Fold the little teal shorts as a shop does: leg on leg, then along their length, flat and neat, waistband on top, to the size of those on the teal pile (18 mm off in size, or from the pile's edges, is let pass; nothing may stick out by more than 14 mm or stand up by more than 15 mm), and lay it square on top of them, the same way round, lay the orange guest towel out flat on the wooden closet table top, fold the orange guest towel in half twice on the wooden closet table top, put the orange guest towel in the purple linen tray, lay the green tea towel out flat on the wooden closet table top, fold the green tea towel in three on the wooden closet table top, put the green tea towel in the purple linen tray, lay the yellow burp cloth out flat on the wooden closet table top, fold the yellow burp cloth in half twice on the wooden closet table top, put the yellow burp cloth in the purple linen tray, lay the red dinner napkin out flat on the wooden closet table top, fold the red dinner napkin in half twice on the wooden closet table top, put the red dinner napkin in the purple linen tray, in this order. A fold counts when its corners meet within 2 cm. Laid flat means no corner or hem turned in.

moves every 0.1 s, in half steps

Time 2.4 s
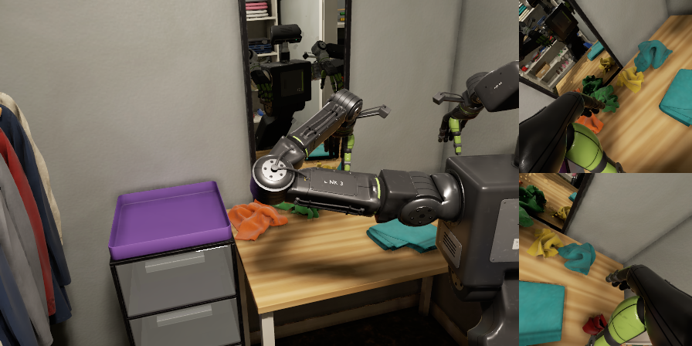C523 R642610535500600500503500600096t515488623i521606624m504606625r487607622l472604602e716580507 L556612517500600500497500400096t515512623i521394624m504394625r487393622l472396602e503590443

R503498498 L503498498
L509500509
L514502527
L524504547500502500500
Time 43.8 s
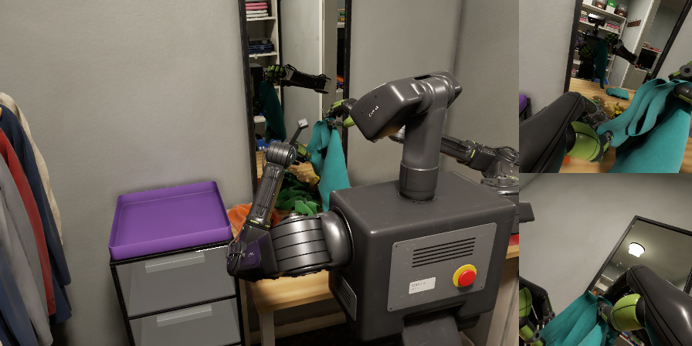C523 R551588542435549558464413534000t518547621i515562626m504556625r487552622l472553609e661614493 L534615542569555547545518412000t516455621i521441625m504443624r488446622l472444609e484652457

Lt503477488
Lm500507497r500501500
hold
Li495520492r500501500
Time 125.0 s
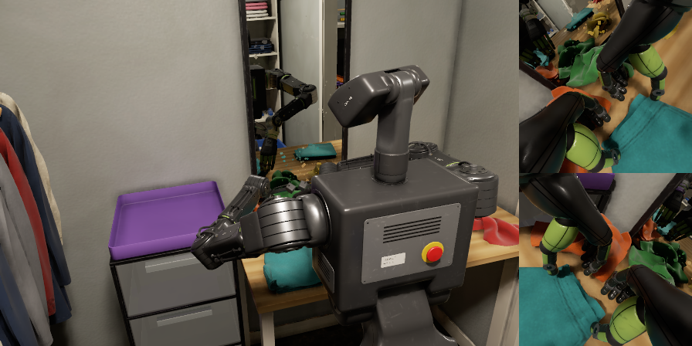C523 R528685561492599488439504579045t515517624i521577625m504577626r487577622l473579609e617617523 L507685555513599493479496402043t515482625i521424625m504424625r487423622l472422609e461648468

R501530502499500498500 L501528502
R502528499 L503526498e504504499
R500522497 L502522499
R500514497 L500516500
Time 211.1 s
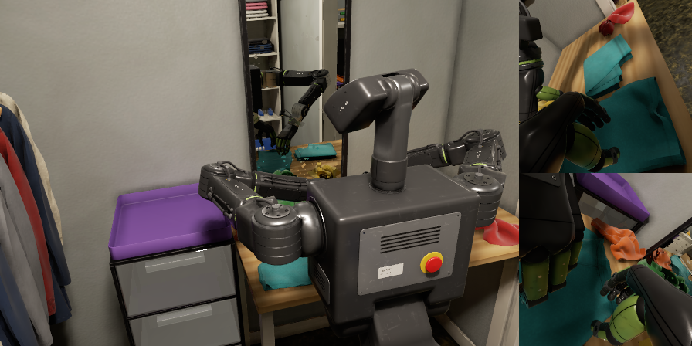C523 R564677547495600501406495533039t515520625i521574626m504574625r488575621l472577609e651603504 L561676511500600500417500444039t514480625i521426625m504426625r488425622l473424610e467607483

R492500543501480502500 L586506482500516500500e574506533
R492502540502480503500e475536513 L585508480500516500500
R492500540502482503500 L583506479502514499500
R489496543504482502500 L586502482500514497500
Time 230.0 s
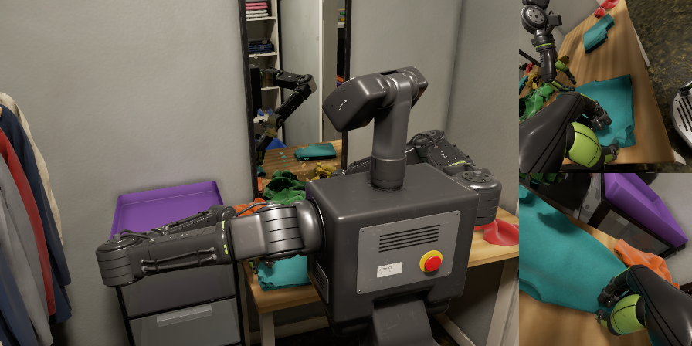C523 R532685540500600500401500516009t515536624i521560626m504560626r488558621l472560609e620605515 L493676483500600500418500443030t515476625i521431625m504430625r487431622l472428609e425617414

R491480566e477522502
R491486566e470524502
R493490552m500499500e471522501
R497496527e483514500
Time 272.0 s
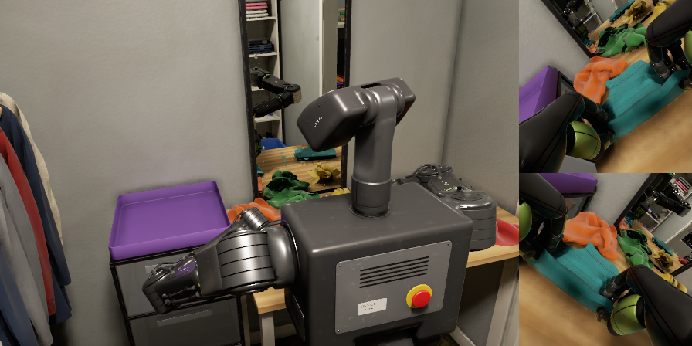C523 R527681522491599512471486595006t516540622i521561625m504561625r487557622l472558609e614620489 L493681516504599515508514401000t520454621i522438626m504442625r487446622l473445609e438650430

R497452512497500500500r500499500e498468507 L497450510496500501500i497523491r500501500
R498448514494500499500t501511496m500496499l500499500 L498448514496500501500r500501500
R499442518i499490497r500498500 L496440518496500501500t500477487
R499442518496500498500 L496440518494500499500r500501500l500501500
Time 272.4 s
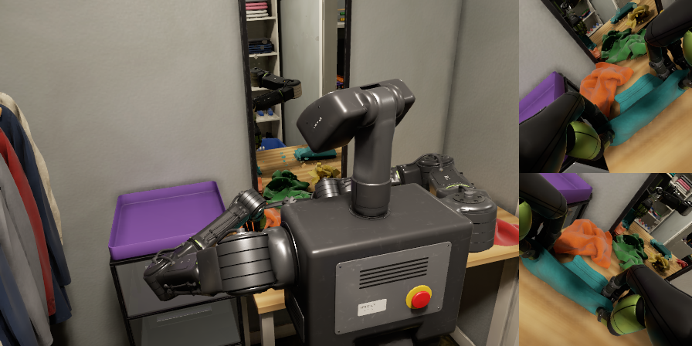C523 R527671526492599509471489595006t516540623i522561626m504561625r487556622l472557609e614613490 L492670520504599511508511401000t519454621i517438626m504443625r488447622l473445609e439645436

R499442516496500498500 L496442515t501476487e502464530
R498444511496500498500i499489496 L497444512497500500500
R499446506496500498500m500496498l500499500 L496446508496500501500
R501446504497500500500e497468502 L498448504
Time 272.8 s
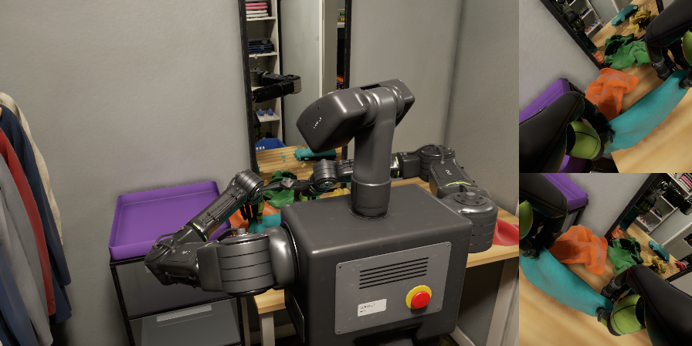C523 R526659528493600506471492595006t516540623i521561626m504560625r487555622l472557609e613607491 L491659522504600508508508401000t519454621i517438626m504443625r487447622l473446609e439638441

R501448504497500500500e497468500 L500448503497498500500e501482512
R500448503497500500500e496472501 L501450504497498500500e507476520
R500454500496500498500e497478500 L501456502496500501500
R502456499e497478500 L502454499496500501500
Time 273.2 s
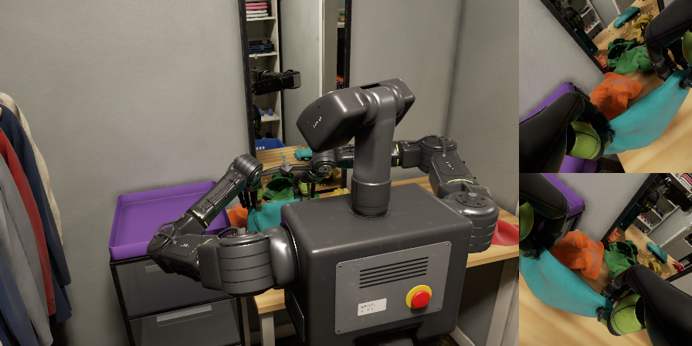C523 R526649529494600503471495595006t516540623i521561626m504560625r487555622l472556609e613600491 L491649523505600506508506400000t519454621i517438626m504443625r487447622l473446609e440633445

R501460494497500500500e497480500 L501460494i503523491
R503460490497500500500 L502460489497500500500
R504464485496500498500 L504464482494500499500
R503466478496500498500 L506466478494500499500m500508496r500501500
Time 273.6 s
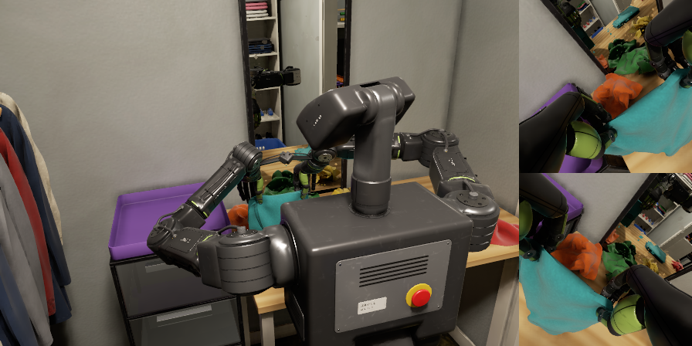C523 R526642527494600501471498596005t515540623i521560625m504560625r487555622l472556609e613596491 L491641520505600503509502400000t523455621i525439626m505445624r487448622l473446609e441628447

R504470475494500499500 L508470477
R505478476 L506478478497500500500
R504486485 L504484485
R501494492499500498500
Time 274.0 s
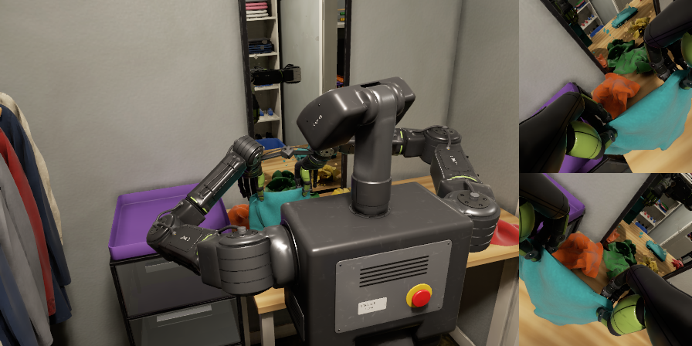C523 R527638523495600499471500596005t515540623i521560625m504560625r487555622l472556609e614594490 L492637517505600501509501400000t523455621i526439626m504445624r487448622l473446609e440626448

L500496497
hold
hold
R500496497
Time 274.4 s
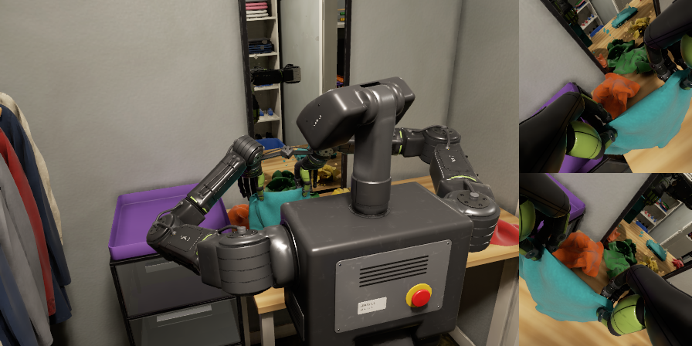C523 R527638523496600498471500596005t515540623i521560625m504560625r487555622l472556609e613594490 L492638517505600501509500400000t523455621i526439626m504445624r487448622l473446609e440626448

hold
R500494497
hold
R500496497
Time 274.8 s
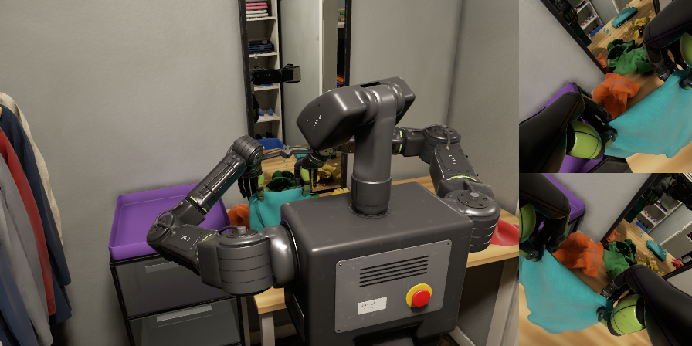C523 R527637523495600498471500596005t515540623i521560625m504560625r487555622l472556609e613593490 L492638517505600501509500400000t523455621i526439626m504445624r487448622l473446609e440626448

hold
hold
hold
hold
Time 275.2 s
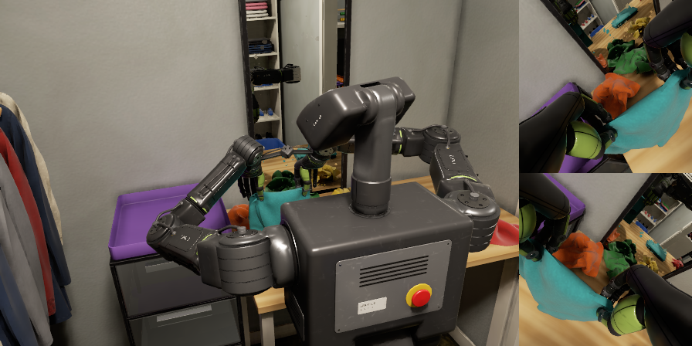C523 R527637523496600498471500596005t515540623i521560625m504560625r487555622l472556609e613593490 L492638517505600501509500400000t523455621i526439626m504445624r487448622l473446609e440626448

hold
hold
hold
hold
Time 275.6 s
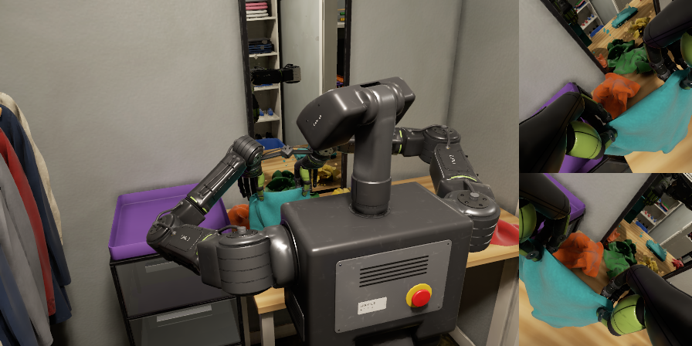C523 R527638523496600498471500596005t515540623i521560625m504560625r487555622l472556609e613593490 L492638517505600501509500400000t523455621i526439626m504445624r487448622l473446609e440626448

hold
hold
hold
hold
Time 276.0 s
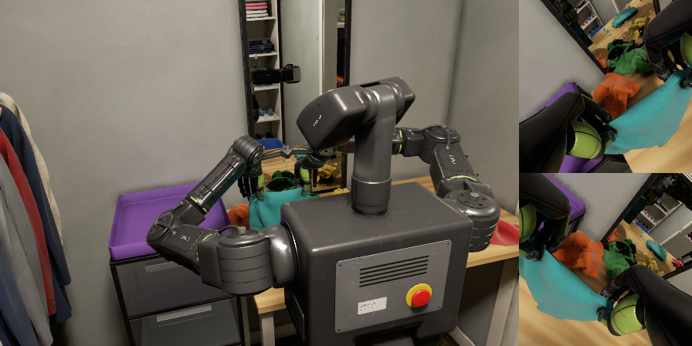C523 R527638523496600498471500596005t515540623i521560625m504560625r487555622l472556609e613593490 L492638517505600501509500400000t523455621i526439626m504445624r487448622l473446609e440626448

hold
hold
hold
hold
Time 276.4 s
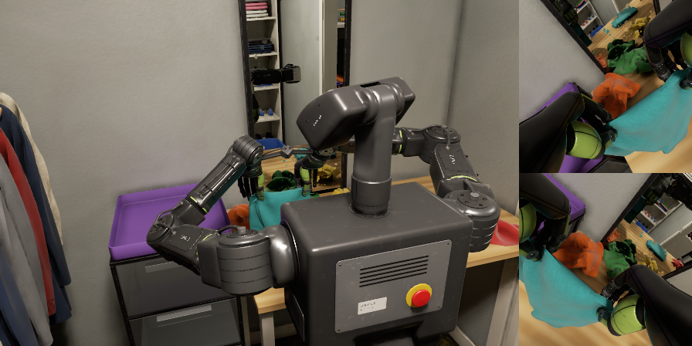C523 R527638523496600498471500596005t515540623i521560625m504560625r487555622l472556609e613593490 L492638517505600501509500400000t523455621i526439626m504445624r487448622l473446609e440626448

B500498500
B499491501
B497482503
B495473504
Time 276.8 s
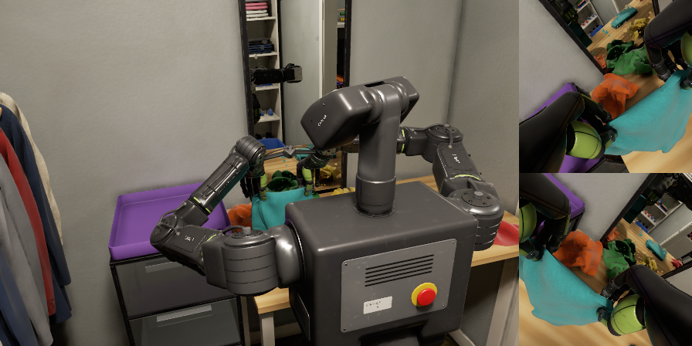C523 R532638523496600498470501595005t515540623i521560625m504560625r487555622l472556609e620593491 L497638517506600501509500400000t523455621i526439626m504445624r487448622l473446609e447626448

B494464505
B494456506
B493450507
B492445507
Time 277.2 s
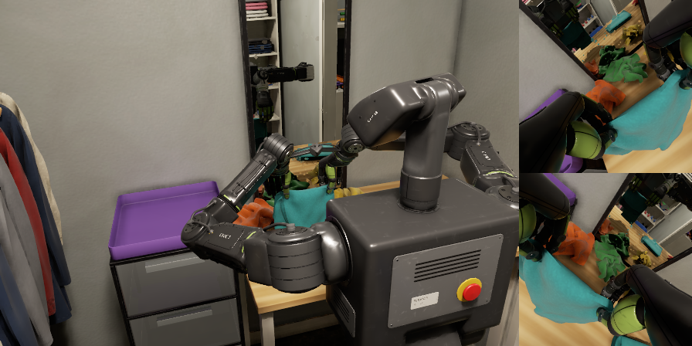C523 R549637524496600498469500595005t515540623i521560625m504560625r487555622l472556609e633593493 L514638518505600501511500401000t523455621i526439626m504445624r487448622l473446609e461626448

B491441508
B491437509
R503496498501500502500 B490435509
B490435509
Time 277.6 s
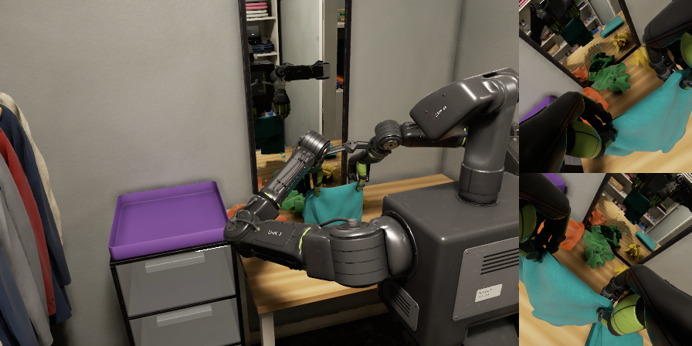C523 R573637527495600498466500594005t515540623i521560625m504560624r487555622l472556609e657593498 L538638519505600501514500401000t523455621i526439626m504445624r487448622l473446609e487626448

R503498498 B490435509
B491437509
B491441508
B492445508
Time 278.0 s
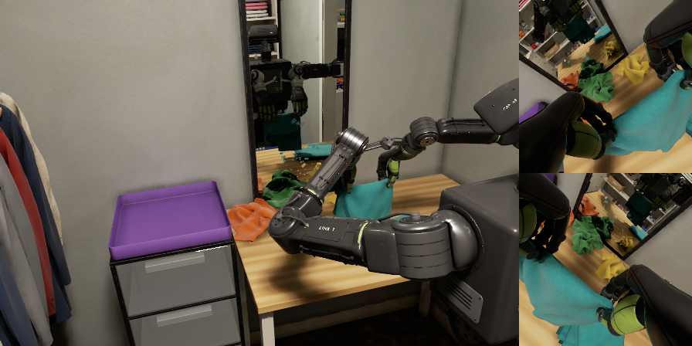C523 R596638529495600498464500593005t515540623i521560625m504560624r487555622l472556609e682594503 L562638521505600501516500401000t523455621i526439626m504445624r487448622l473446609e512626448

B493451507
B494458506
B495465505
B496473504
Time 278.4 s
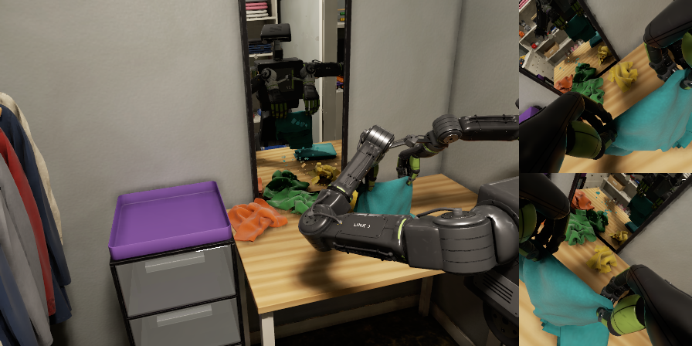C523 R611638532495600498462500592005t515540623i521560625m504560624r487555622l472556609e699594507 L577637523505600501518500402000t523455621i526439626m504445624r487448622l473446609e530626449

B497483502
B498492501
hold
hold
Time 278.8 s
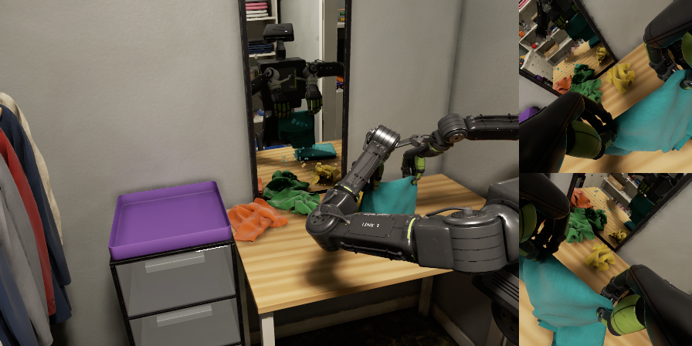C523 R614637532495600498462500592005t515540623i521560625m504560624r487555622l472556609e703594508 L580637523505600501518500402000t523455621i526439626m504445624r487448622l473446609e535626449

hold
hold
hold
hold
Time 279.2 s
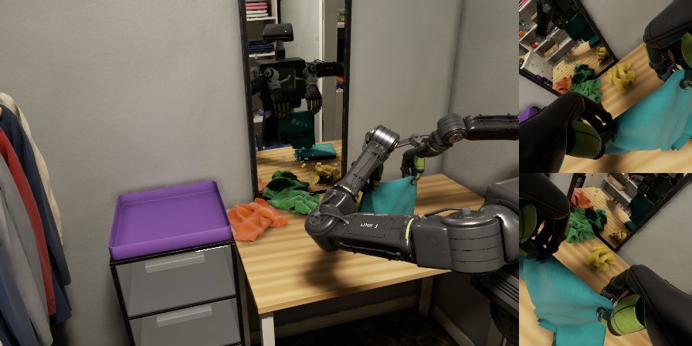C523 R614638532495600498462500592005t515540623i521560625m504560624r487555622l472556609e703594508 L580638523505600501518500402000t523455621i526439626m504445624r487448622l473446609e535626449

hold
hold
hold
hold
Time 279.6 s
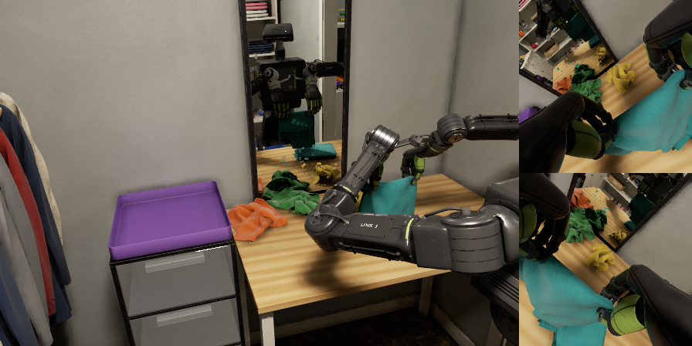C523 R614638532495600498462500592005t515540623i521560625m504560624r487555622l472556609e703594508 L580638523505600501518500402000t523455621i526439626m504445624r487448622l473446609e535626449

hold
hold
hold
hold
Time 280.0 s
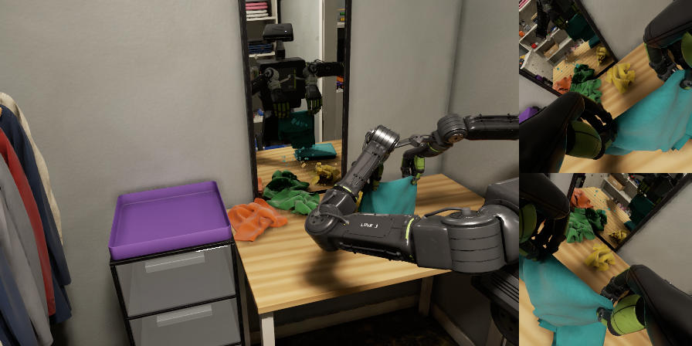C523 R614638532495600498462500592005t515540623i521560625m504560624r487555622l472556609e703594508 L580638523505600501518500402000t523455621i526439626m504445624r487448622l473446609e535626449

hold
hold
R519498491501498502500 L519498489503500500500
R538496484504496502500 L539498479504498502500
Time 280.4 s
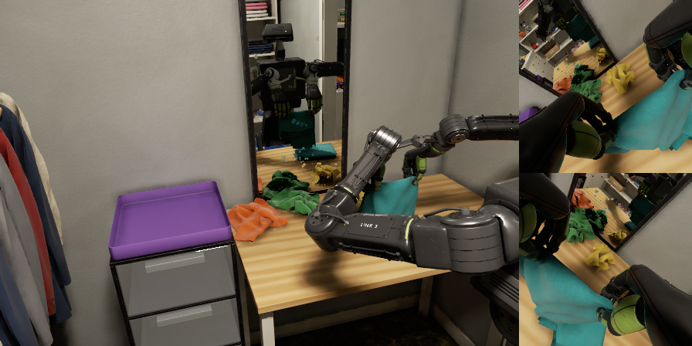C523 R616638531495600499461499592005t515540623i521560625m504560624r487555622l472556609e705594508 L582638521505600503518502402000t523455621i526439626m504445624r487448622l473446609e535626449

R559496479505496504500 L561500468506498501500
R571496475505494504500 L576498462507496502500
R573498474507494502500 L579498459507496502500
R568500475507494502500 L573496461508496501500e527492527
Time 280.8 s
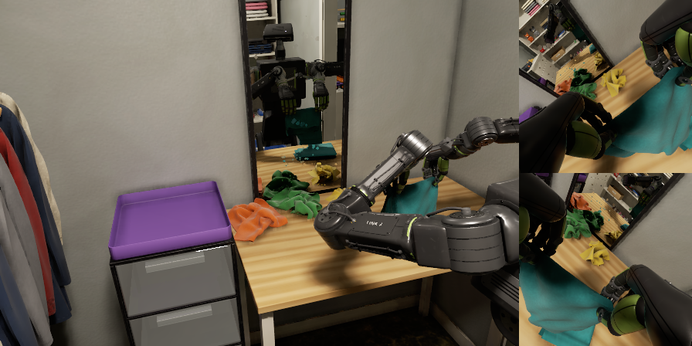C523 R630637526492600504457493590005t515540623i521560625m504560624r487555622l472556609e720595504 L597638514503600508521507403000t523455621i526439626m504445624r487448622l473446609e541628454

R559500476507492502500e572506470 L566498464508498501500e518472524
R555500477507492502500e568504468 L561498468507498502500e516458525
R550498481507492502500 L553498471507496502500e519458526
R546500481505494504500 L547500473508496501500e522466523
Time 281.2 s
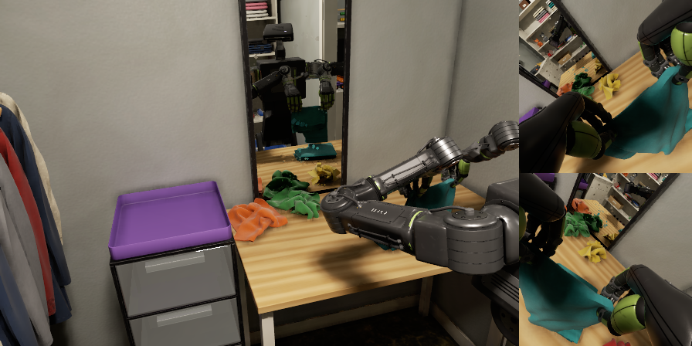C523 R642638522489599508452488587005t515540622i521560625m504560624r487555622l472556609e735597497 L610638508501599514524514404000t523455621i526439626m504445624r487448622l473446609e545621459

R540500483505494504500 L542500477508496501500e521468522
R532498486508492504500 L535500480508496501500e521466519
R525500489507492502500 L524502482507498502500e518474514
R517500490507494502500 L518500487507498502500e513480511
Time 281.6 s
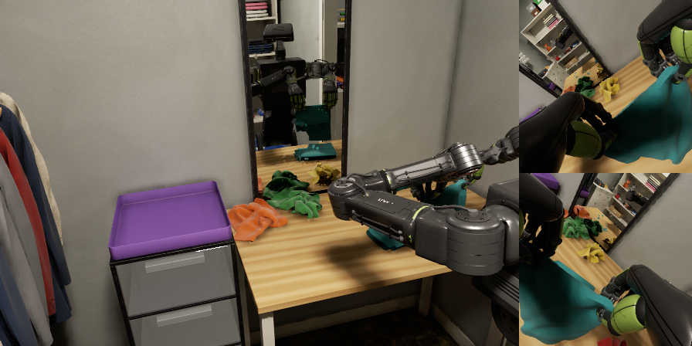C523 R649638520486598512448482584005t515540622i521560625m504560624r487555622l472556609e744599490 L617638505499598520525520405000t523455621i526439626m504445624r487448622l473446609e549614463

R510502493504496502500 L509502491504496499500e508484507
R502506496501496502500 L504506495e502486503
R500514497499498498500 L499514498e500492500
R499520498496500498500 L497518500497498500500e496492498
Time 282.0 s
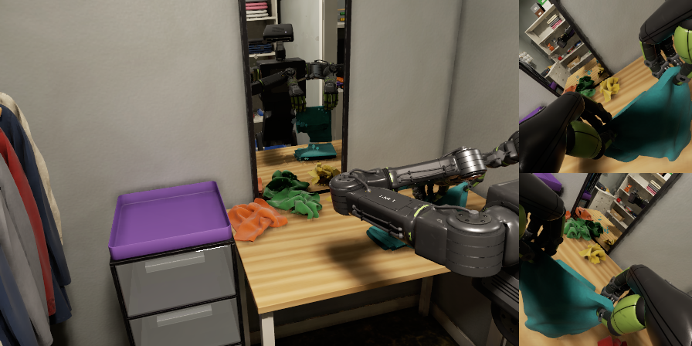C523 R650641520486598513447482583005t515540622i521560625m504560624r487555622l472556609e747601488 L618641504499598521527521406000t523455621i526439626m504445624r487448622l473446609e550612464

R496528498495500496500 L497526500494498499500e496492498
R496528501495500496500 L497528502e496500498
R496530501495500496500 L497530502494498499500e496512498
R495524504495500496500 L497524502493498498500e498514497
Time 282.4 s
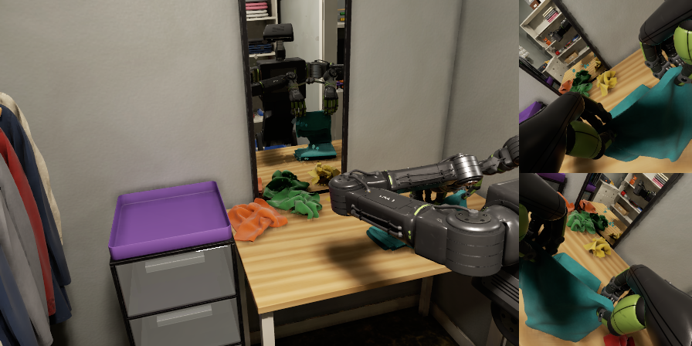C523 R649647520488599508446486583005t515540622i521560625m504560624r487555622l472556609e745603489 L618647505500599517529516406000t523455621i526439626m504445624r487448622l473446609e549612464

R493520508495500496500 L496520508492498496500
R491522511495500496500 L489522513490498497500
R487518517495500496500 L486520518490498497500
R485516521494500495500 L485518521490498497500
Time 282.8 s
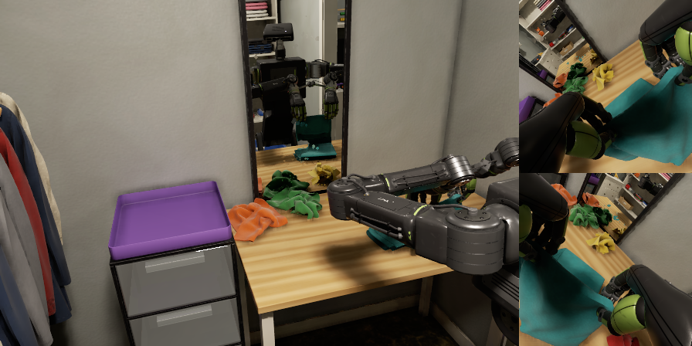C523 R647652524491600504446492584004t515540622i521560625m504560624r487555622l472556609e742603492 L616652508502599510530509405000t523455621i526439626m504445624r487448622l473446609e548614463

R487518522494500495500 L487520522489500495500
R488524521494500495500 L487524522489500495500
R488526521492500496500 L487526522490500497500
R485528523491500494500 L487526522492500496500
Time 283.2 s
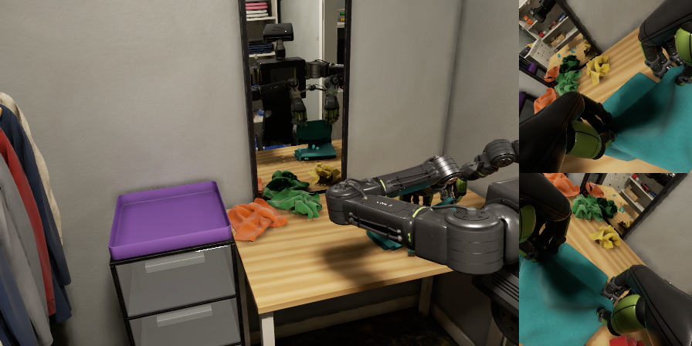C523 R645658529495600498446499584004t515540622i521560625m504560624r487555622l472556609e737605495 L613658514504600502531500405000t523455621i526439626m504445624r487448622l473446609e547617462

R484528526491500494500 L484528526492500496500
R484528529491500494500 L483528527490500497500
R484528529492500493500 L482528530490500497500
R484530529494500495500 L482528530490500497500
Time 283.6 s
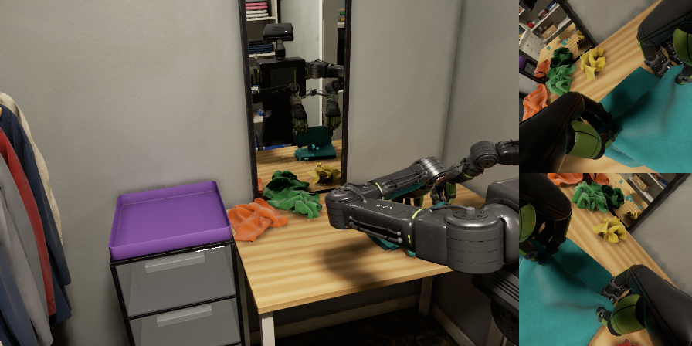C523 R642665535500600491446508584004t515540622i521560625m504559624r487555622l472556609e731607500 L610665520507600494531493405000t523455621i526439626m504445624r487448622l473446609e547620461

R482532530492500496500 L482530530490500497500e504506502
R483532535491500494500e457506519 L482532533490500497500e507506502
R482532536492500493500 L480532534492500496500e510510503
R479528535494500495500 L480532534491500494500e511510505
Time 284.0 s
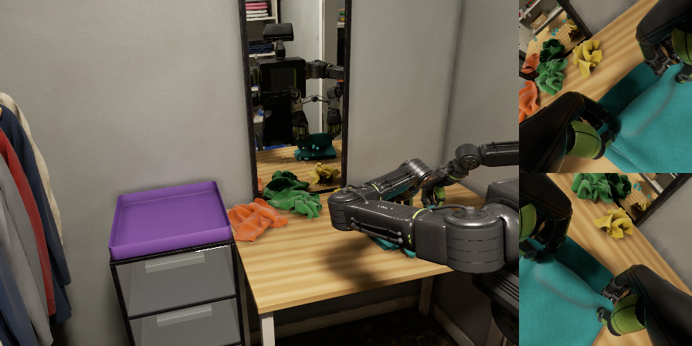C523 R638672543504599484446515583004t515540622i521560625m504559624r487555622l472556609e722608503 L606672527509599487530485406000t523455621i526439626m504445624r487448622l473446609e548621461

R481532531491500494500 L479532533490500497500
R482526533494500495500 L481528531493500498500
R484522532495500496500 L484524532493498498500
R484522532495500496500 L484522532493498498500t497475486
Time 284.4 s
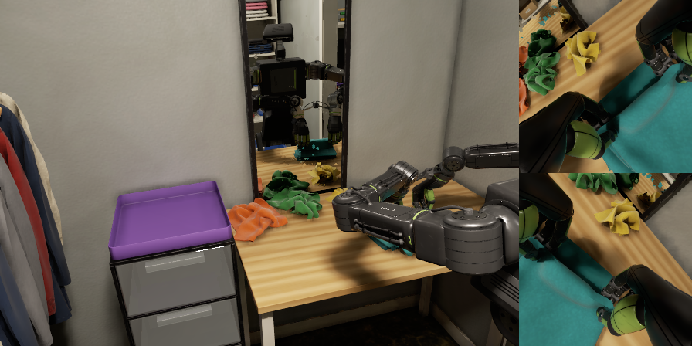C523 R634678550507597478447522582004t515540622i521560625m504559624r487555622l472556609e713612506 L603679535511597480530477407000t523455621i526439626m504446624r487448622l473446609e552624463

R484520532495500496500 L484518532493500498500
R482518530495500496500 L484518532493500498500
R485516523495502496500 L486514525496500498500
R487510517 L489510515499500498500
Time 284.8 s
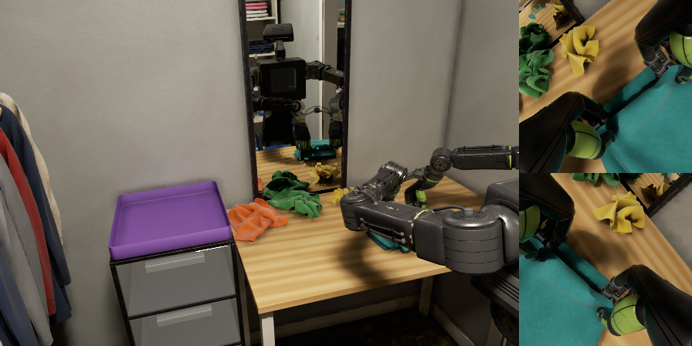C523 R631683556510596474448527581005t515540622i521560625m504559624r487555622l472556609e703615508 L600682541513596476530473408000t523455621i526439626m504446624r487448622l473446609e557625465

R493502508 L492504506
hold
R500500500502500499500
R500500500
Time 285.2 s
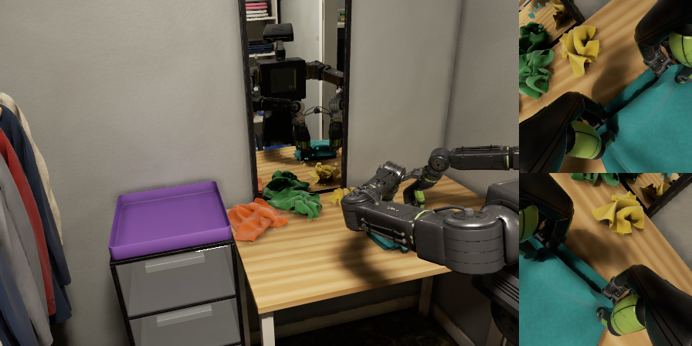C523 R631683557510596474448527581005t515540622i521560625m504560624r487555622l472556609e701615508 L599683541514596476530473408000t523455621i526439626m504445624r487448622l473446609e558625466

hold
R499498498
R496500498500500500500 L494502499
R493502500 L491504501498500501500
R490504503 L486506505
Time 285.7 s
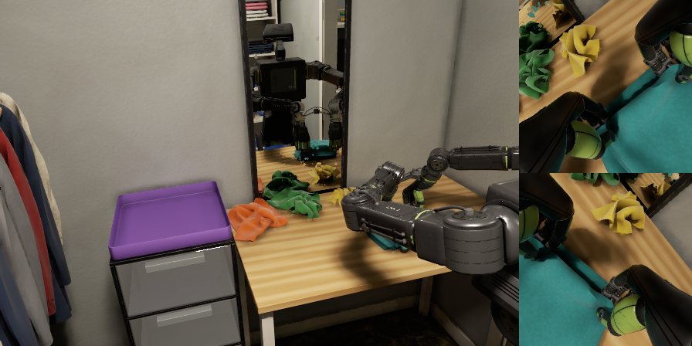C523 R630683557510596474448527581005t515540623i521560625m504560624r487555622l472556609e700615508 L599683542513596475529472409000t523455621i526439626m504445624r487448622l473446609e558625466

R485506503499502498500 L485506506500502500500
R485506503 L483508507500502500500i494523491
R488506504 L483508507498500501500
R491506504499500498500 L486510505498500501500l500501500
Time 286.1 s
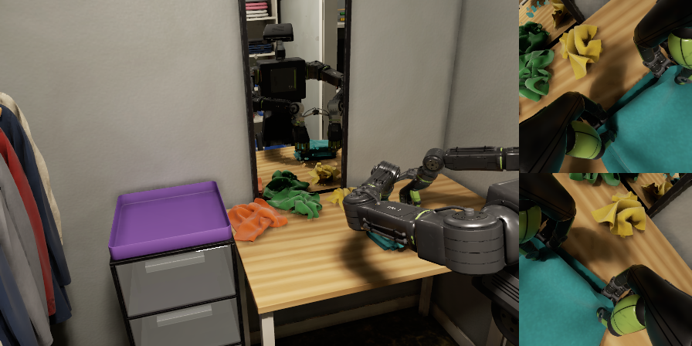C523 R628684559511596473449528581005t514540622i521560625m504560625r487555622l472556609e696616508 L596684544514596474528471408000t522455621i524438627m504445624r487448622l473446609e559625466

R493508508 L489512505497500500500i496524490
R494506509 L490512507
R495506511497500500500 L491512509498500501500
R497506512 L495514511498500501500t497474486
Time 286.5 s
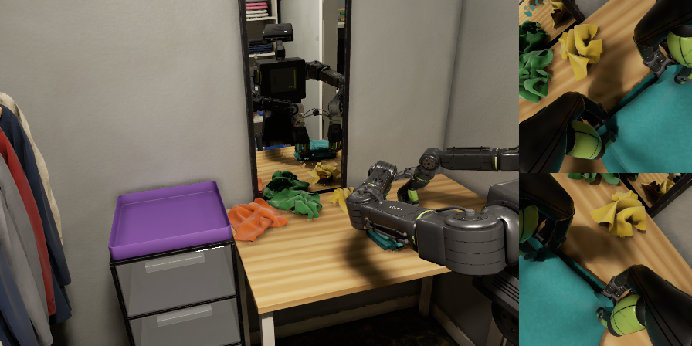C523 R627684561511595471449530581006t515539623i521560625m504560625r487555622l472556609e693617508 L595684546514595473527470409000t523456622i526440627m504445624r487448622l473447609e561625467

R497506512 L497514512
R498506511i499490497 L495514511m500507497
R500506510 L496514508498500501500
hold
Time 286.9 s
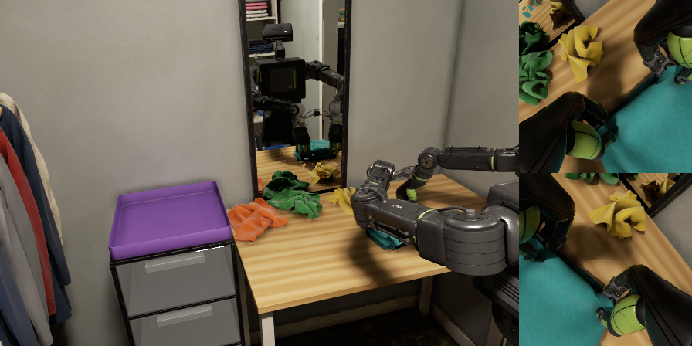C523 R627684563511595471449530581006t515539623i521560626m504560625r487555622l472556609e690617508 L595684548514595473527470409000t523456622i526440626m504446625r487448622l473447609e564624468

Lt497473486m501507496r500501500
L497514500
hold
R501504502
R501502502 L497510500
R501498502 L499506498
R500494500e501488502 L499500498
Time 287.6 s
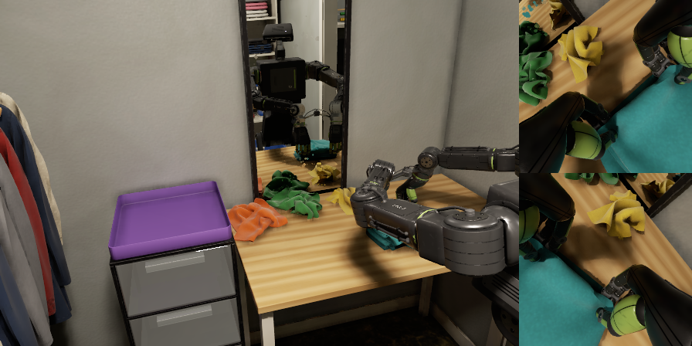C523 R627684563511595471449530581006t515539623i521560626m504560625r487555622l472556609e690617508 L595684548514595472527469409000t523456622i526440627m504446624r487449622l473447609e564624468

R500490500 L499496498
L499496498
R502496499t502512496
R500496500 L499496498
